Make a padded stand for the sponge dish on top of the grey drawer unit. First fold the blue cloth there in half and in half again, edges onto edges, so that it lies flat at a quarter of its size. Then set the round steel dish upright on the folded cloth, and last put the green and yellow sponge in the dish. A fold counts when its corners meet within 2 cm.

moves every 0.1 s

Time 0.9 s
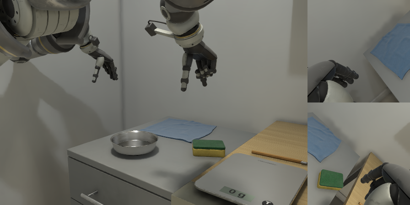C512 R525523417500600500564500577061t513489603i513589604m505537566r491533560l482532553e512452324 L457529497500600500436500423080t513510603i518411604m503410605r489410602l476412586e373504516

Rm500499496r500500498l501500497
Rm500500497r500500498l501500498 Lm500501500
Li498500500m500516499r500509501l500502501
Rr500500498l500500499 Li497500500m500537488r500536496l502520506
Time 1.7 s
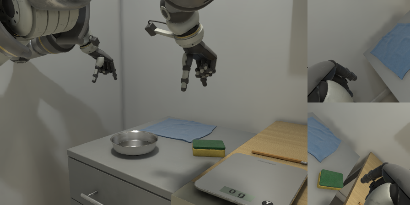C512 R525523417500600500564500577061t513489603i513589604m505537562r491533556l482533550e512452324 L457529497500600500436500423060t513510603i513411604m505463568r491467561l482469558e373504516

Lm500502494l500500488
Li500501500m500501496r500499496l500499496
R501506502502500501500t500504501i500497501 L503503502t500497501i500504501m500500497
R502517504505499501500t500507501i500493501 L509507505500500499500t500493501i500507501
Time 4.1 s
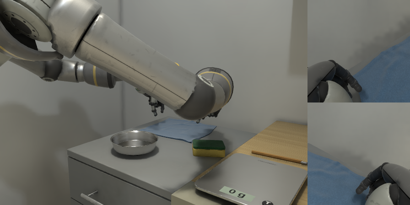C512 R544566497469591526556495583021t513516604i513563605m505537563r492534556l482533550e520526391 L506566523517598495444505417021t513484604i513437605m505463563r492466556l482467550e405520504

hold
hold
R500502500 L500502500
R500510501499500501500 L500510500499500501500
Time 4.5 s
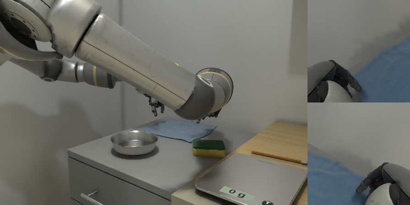C512 R545566497469591527556495583021t513516604i513563605m505537563r492534556l482533550e520526391 L506566523517598494444505417021t513484604i513437605m505463563r492466556l482467550e405520504

R500518501498500501500 L500517500498500501500
R500519501498500501500 L500519501498500501500
R500517500499500501500 L500517501498500501500
R500514500 L500515500
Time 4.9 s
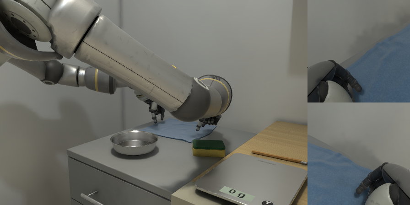C512 R545574497467591525556498583021t513516604i513563605m505537563r492534556l482533550e518527394 L506574523515598491444501417021t513484604i513437605m505463563r492466556l482467550e406523502

R500513500 L500513500
R500508500 L500508500
hold
hold
hold
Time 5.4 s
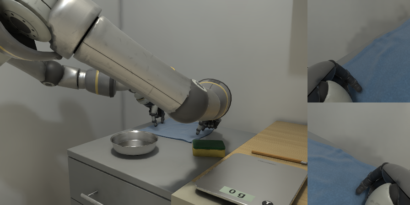C512 R545577497467591525556498583021t513516604i513563605m505537563r492534556l482533550e517528394 L506577523515598491444502417021t513484604i513437605m505463563r492466556l482467550e407524500

R500502500 L500502500
R500503500 L500502500
hold
hold
L500501501
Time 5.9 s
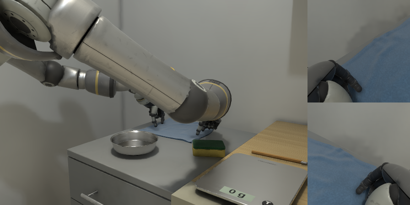C512 R545577497467591525556498583021t513516604i513563605m505537563r492534556l482533550e517528395 L506577523515598491444501417021t513484604i513437605m505463563r492466556l482467550e407524500

Rt500499501
hold
R500502500 L500502500
R500503500
Rt500498500 L500503500t499500501
hold
Rt499498500
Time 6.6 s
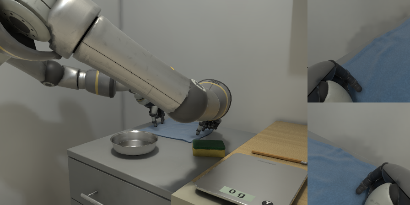C512 R545577497467591525556498583021t513516605i513563605m505537563r492534556l482533550e517528395 L506577523515598491444501417021t513484605i513437605m505463563r492466556l482467550e407524500

hold
Rt499501500 Lt499498500i499501501
Rt500505500i500496501 Lt500494500i500504501
Li500504500
Ri500496500 Lt500494500i500507500
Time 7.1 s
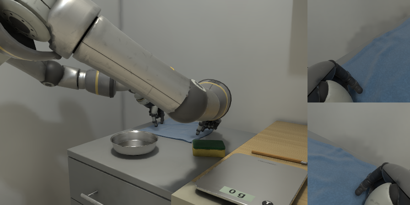C512 R545577496467591524556498583018t513518605i513561606m505537563r492534556l482533550e517528395 L506577523515598491444501417017t513482605i513440606m505463563r492466556l482467550e407524500

R500503501t500505500i500494500 Lt500494500i500507500
Rt499505500i500494500 Lt499494500
Rt499506500 Lt499494500i500507500
Rt499506500i500494500 Lt499494499i501507499
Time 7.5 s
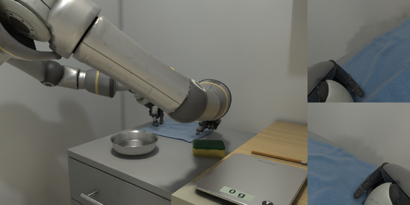C512 R545577496467591524556498583013t514520605i513555606m505537563r492534556l482533550e517528395 L506577523515598491444501417009t513477605i513447606m505463563r492466556l482467550e407524500

Rt499507499i500494499 Lt499493499i501507499
Rt498508499i500494500 Lt499493500i501506500
Rt498508499i500494500 Lt499495500
Lt499495500i500505500
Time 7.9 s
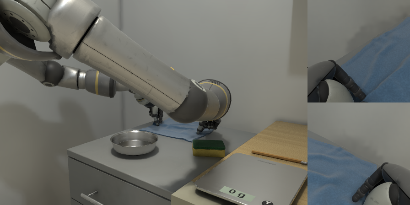C512 R545578497467591524556498583003t514527605i513548606m505537563r492534556l482533550e517529395 L506577523515598491444501417000t513470605i514455606m505463563r492466556l482467550e407524500

Rt498506499i501494499 Lt500494499i501506498
Rt498505500i501494499 Lt499494500i501506498
Rt499505500i501495499 Lt500497499i501504499
Rt499505500i501496499 Lt500492497i501509497m500500499r500500499
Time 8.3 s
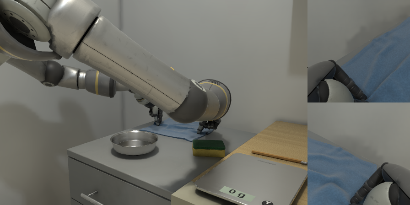C512 R545577497467591525556498583000t514530605i514542605m505537563r492534556l482533550e517529395 L506577523515598491444502417000t513469605i514457606m505463563r492466556l482467550e407524500

Rt499507500i501496499 Lt500486495i502514495m500500497r500500497l501500498
Rt498508499 Lt501484495i503515494
Rt498509499 Lm500500497
Rt499508498m500500499 Lm500500497r500500498l501500498
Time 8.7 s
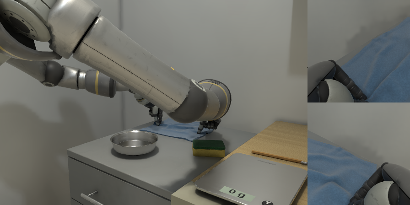C512 R545577497467591525556498583000t514532606i515541605m505537563r492534556l482533550e517528395 L506577523516598491444502417000t513468605i514457605m505463560r492466553l482467548e407524500

Rt500513496i501493497m500500498r500500498l500500499 Lr500500498
Rt500519494i502487494m500500497l500500498 Lm500500497r500500498l500500498
Rt500518494i502486494m500500497r500500497 Lr500500498l500500498
Rm500500497l501500498 Lm500500497r500500498
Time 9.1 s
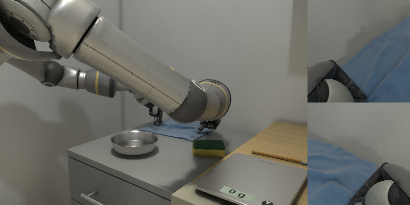C512 R544577497467591525556498583000t514535606i514542605m505537560r492534553l482533548e517529395 L506577523515598491444502417000t513468605i514457605m505463556r492466550l482467545e407524500

Rm500500497r500500498l501501498 Lr500500498l500499498
Rr500500498 Lm500500498r500499498
Rm500500497r500500498l500500498 Lm500499498
R501501500r500500498l500500498 L500502501l500499499
R502493502499500500500m500500498r500500498 L501494503r500499499e501494504
R504484504m500500498r500500498l500500498 L503485505e501489506
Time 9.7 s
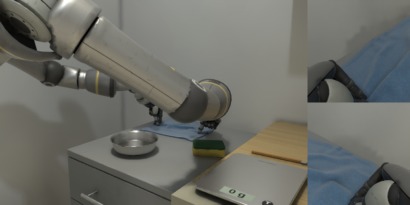C512 R545577497467591524556499583000t513535606i514542605m505537555r492533550l482534545e517528395 L506577523515598491444501417000t513468605i514457605m505462553r492465548l482466543e407524501

R503479506m500500498r500501498l500501498 L504479505
R502482504m500501498 L503482503r499499499
R501491503r500501499 L502490502
Rt500503499i500501500m500501500r500501499
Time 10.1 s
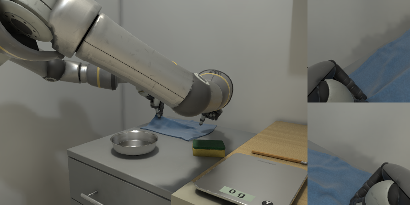C512 R546569499467591524556498583000t512535606i514542605m505537553r492534548l482535543e519525396 L507569525515598492444502417000t513468605i514457605m505462553r491464547l482465543e408520503

R500501500t500502499i500501500m500499504r500500502l500499503
Ri500499500m500499506r500500504l500499505
Rt501506497i501494498m500499506r500499505l501499505
Rt501507498m500500503r500500503l501499502
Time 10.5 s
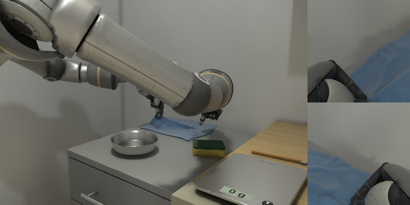C512 R546569499467591524556498583000t512534605i514544606m505536558r492534551l482534546e519525396 L508569525515598491444502417000t513468605i514457605m505462553r491464547l482465543e408520503

Rt501506498 L499502500
R500502500t501507498i501494498m500500499l500500499
Rr500500499 L500502500
Rt501506498i501495499
